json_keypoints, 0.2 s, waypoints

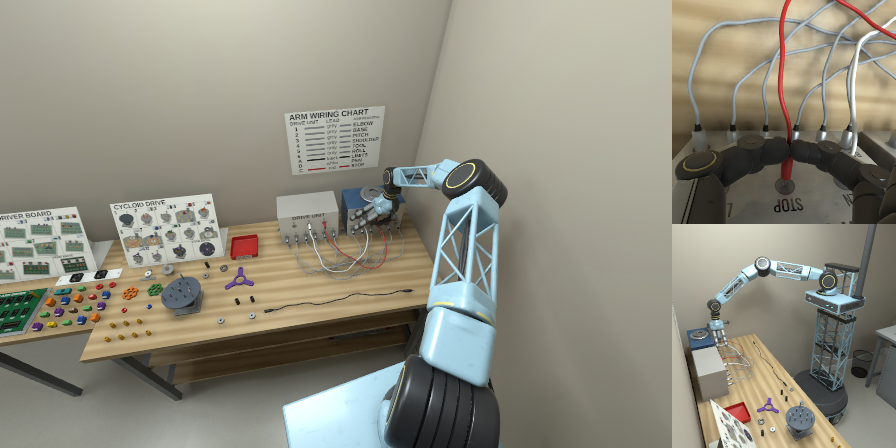R 848 -311 116, 5 13 -99, 12 98 14, 0, tips 0 -7 157, 30 126 156, 0 15 158, -30 127 155. Base. Camera 17 178 1075, 67 -22 -71, -31 -95 0
{"arm": {"points": [841.5, -326.6, 234.7, 846.8, -320.6, 114.6, 849.1, -300.9, 117.3], "thumb": [0.0, -7.0, 157.4], "index": [30.3, 126.1, 155.7], "middle": [0.0, 15.5, 158.4], "ring": [-30.3, 126.7, 155.0]}, "base": [0.0, 0.0, 0.000]}

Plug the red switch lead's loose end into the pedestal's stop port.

{"arm": {"points": [837.6, -328.4, 239.6, 852.7, -322.4, 120.2, 853.3, -302.6, 123.0], "thumb": [0.0, -3.3, 154.6], "index": [30.3, 125.5, 156.0], "middle": [0.0, 10.4, 156.1], "ring": [-30.3, 126.7, 154.9]}, "base": [0.3, 0.0, 0.000]}
